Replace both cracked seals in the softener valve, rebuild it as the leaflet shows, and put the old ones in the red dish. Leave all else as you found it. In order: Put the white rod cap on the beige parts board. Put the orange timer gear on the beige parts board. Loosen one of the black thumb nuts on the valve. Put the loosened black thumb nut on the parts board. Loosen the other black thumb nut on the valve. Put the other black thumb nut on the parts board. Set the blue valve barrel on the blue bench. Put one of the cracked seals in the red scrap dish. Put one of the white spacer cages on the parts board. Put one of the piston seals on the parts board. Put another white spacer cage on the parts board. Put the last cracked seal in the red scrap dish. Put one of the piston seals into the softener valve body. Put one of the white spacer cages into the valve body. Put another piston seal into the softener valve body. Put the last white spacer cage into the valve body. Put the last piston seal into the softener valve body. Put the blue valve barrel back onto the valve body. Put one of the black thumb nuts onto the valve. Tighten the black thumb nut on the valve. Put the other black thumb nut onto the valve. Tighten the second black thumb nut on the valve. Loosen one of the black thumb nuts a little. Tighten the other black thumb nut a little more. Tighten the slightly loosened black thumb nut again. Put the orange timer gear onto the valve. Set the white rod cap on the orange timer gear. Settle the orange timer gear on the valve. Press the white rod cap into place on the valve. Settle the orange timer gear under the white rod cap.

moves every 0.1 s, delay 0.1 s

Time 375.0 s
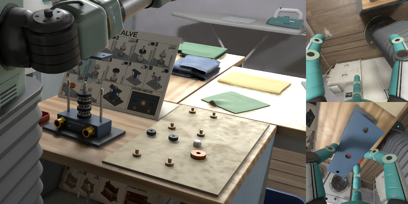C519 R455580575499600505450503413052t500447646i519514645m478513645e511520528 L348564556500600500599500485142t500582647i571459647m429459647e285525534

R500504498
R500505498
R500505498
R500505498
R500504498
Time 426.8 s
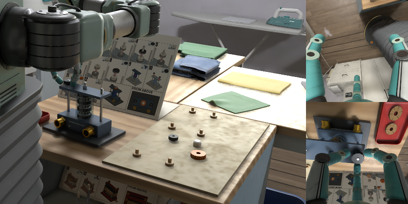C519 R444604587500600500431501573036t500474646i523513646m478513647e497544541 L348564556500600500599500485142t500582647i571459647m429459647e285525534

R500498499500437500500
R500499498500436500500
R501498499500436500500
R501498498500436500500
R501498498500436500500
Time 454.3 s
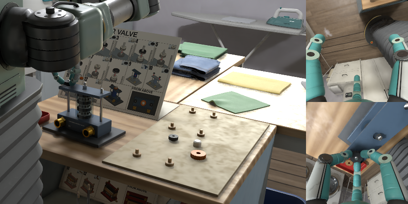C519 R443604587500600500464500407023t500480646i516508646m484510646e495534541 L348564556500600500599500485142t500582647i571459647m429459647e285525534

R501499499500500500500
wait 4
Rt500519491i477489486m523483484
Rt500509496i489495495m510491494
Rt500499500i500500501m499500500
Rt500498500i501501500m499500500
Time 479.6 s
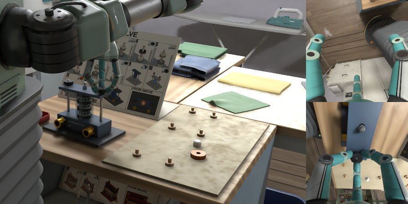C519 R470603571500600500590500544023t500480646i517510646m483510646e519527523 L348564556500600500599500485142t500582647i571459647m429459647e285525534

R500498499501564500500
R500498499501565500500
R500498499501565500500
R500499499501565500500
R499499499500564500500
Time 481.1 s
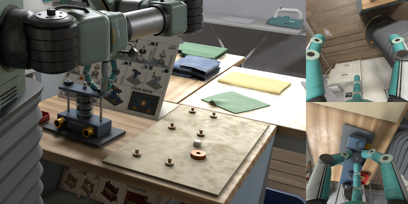C519 R470603571500600500417500444023t500481646i517510646m483511646e522540523 L348564556500600500599500485142t500582647i571459647m429459647e285525534

R500498500501565500500
R500499500501565500500
R500499500501564500500
R500499500500564500500
R500499500500564500500
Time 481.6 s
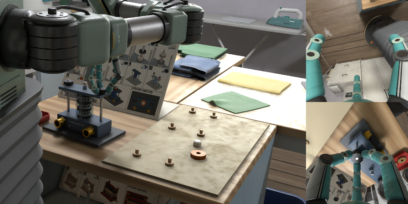C519 R470603570501600500408500540024t500480646i517510646m483510646e522546523 L348564556500600500599500485142t500582647i571459647m429459647e285525534

R500499500500563500500
R500499500501553500500
R501499500501541500500
R501498500501524500500
hold
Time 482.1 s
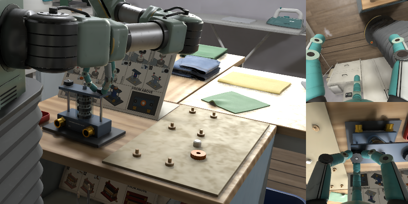C519 R470603571501600500461500592024t500480646i517510646m483509646e522551523 L348564556500600500599500485142t500582647i571459647m429459647e285525534

hold
R501499500500500500500
hold
Rt500511495i485493492m513492493
Rt500504499i495498498m505497498
Rt500499500i501500500m499500500
Rt500498500i502501500m498501500
R500499499t500497500i502502500m497502500
Ri502502500m497502500
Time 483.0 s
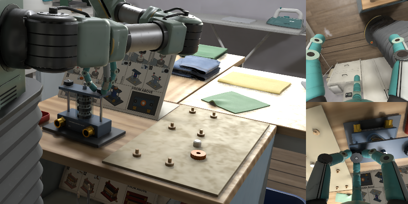C519 R470603571500600500463500593028t500477647i519510646m481510646e522551523 L348564556500600500599500485142t500582647i571459647m429459647e285525534

Rm498501500
Rm499501500
R500499498500498500500t500499499i501501500m499501500
R500499498500487500500t500499500i501501500
R501498498500472500500i501501500
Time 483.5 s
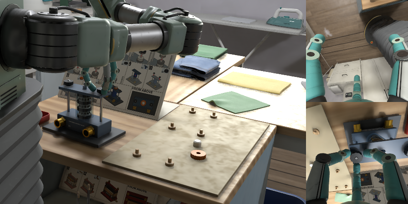C519 R470603571501600500461500592034t500475646i521512646m478512646e522551523 L348564556500600500599500485142t500582647i571459647m429459647e285525534

R501498499500456500500
R501498499500445500500
R500499499500438500500m499501501
R500499498500436500500
R500499498500436500500
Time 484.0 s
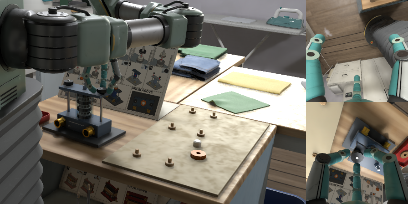C519 R470603571500600500405500531036t500474647i522513647m477513647e522546523 L348564556500600500599500485142t500582647i571459647m429459647e285525534

R500499498500436500500
R500499498500436500500
R500498499500436500500
R500498499500436499500
R500498499500435499500
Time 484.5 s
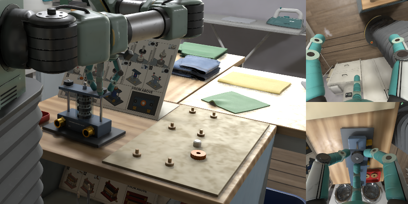C519 R470603571500600500422500437036t500474647i522513647m477513647e522540523 L348564556500600500599500485142t500582647i571459647m429459647e285525534

R500499499500435500500
R500499498499436500500
R500499498500436500500
R500498499500436500500
R500499499500436500500
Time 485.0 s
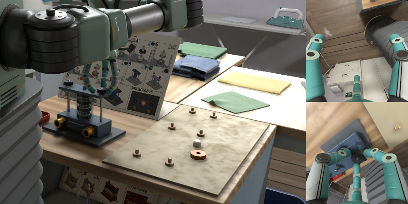C519 R470603571500600500511500401036t500474647i522513647m477513647e522535523 L348564556500600500599500485142t500582647i571459647m429459647e285525534

R500499499500436500500
R500499499500436500500
R500498499500435500500
R500498499500435500500
R500498499500436500500
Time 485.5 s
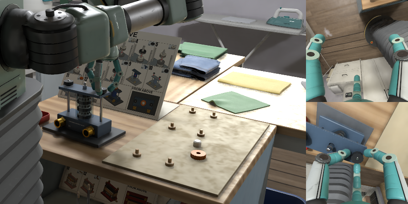C519 R470603571500600500585500447036t500474647i522513647m477513647e521531523 L348564556500600500599500485142t500582647i571459647m429459647e285525534

R501499499500436500500
R501499499500436500500
R501499499500436500500
R500498498500436500500
R500499498500436500500
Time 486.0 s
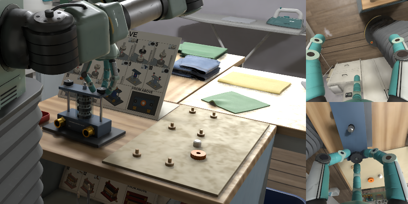C519 R470603571500600500585500552036t500474647i522513647m477513647e520527523 L348564556500600500599500485142t500582647i571459647m429459647e285525534

R500498498500436500500
R500499499500435499500e494491503
R500499499500437499500
R500499499500447500500
R501499499499460500500
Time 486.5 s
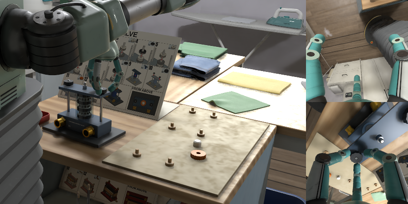C519 R470603571501600501506499600036t500474647i522513647m477513647e518523523 L348564556500600500599500485142t500582647i571459647m429459647e285525534

R501499499500476500500
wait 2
R500499498500500500500
hold
Rt500505500i497498500m505498500
Ri496497500m505497500
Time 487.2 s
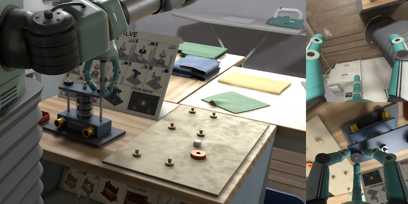C519 R470603571500600500485500599036t500475647i522513647m477513647e518523523 L348564556500600500599500485142t500582647i571459647m429459647e285525534

Rt500506500m505497500
Rt500501500i496497500m505497500
Rt500500499i496498500m505497499
Rt500506498i495497498m506497497
Rt500513495i489494494m512493493
Rt500518492i482490489m518490489
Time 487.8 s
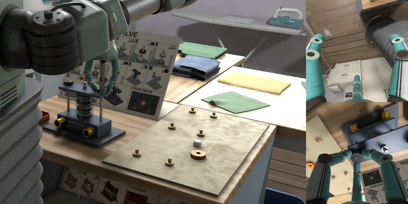C519 R471603571501600500485500599024t500479647i517510646m483510647e518523523 L348564556500600500599500485142t500582647i571459647m429459647e285525534

R500498499500502500500i482489489m519489489
R500498500500513500500
R500498500500528500500m518489490
R500498499501544500500m517489490
R500498499501556500500
R500498499501562500500
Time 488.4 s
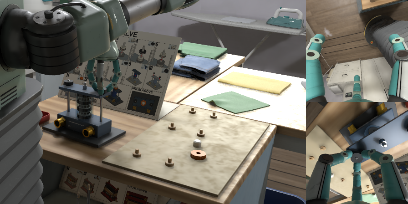C519 R471603571501600500522500598023t500480647i517510646m484509646e519525523 L348564556500600500599500485142t500582647i571459647m429459647e285525534

R500498500500564500500
R500498500501564500500
R500498499501565500500
R500498500501565500500
R500498500501565500500
